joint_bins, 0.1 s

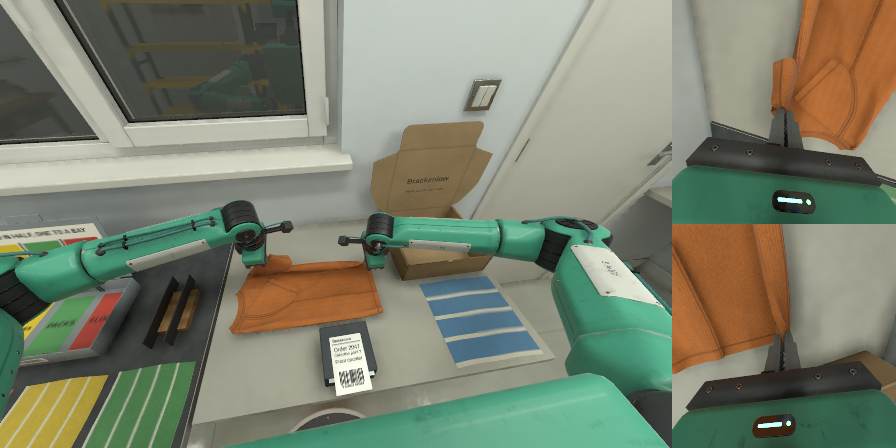R joints 71 44 -91 109 -122 75 -20, 573 -185 40, 25 0 -97, 97 -1 25, 3. L joints 75 38 -86 111 63 -84 -18, 575 136 115, 25 0 -97, -97 1 -25, 2. Torso joints 630. Base. Camera 137 -13 646, 72 -11 -69, -15 -99 0

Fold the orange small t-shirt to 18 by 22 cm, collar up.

127 129 127 131 123 127 131 1 126 131 127 136 122 129 134 3 128 128 128 128
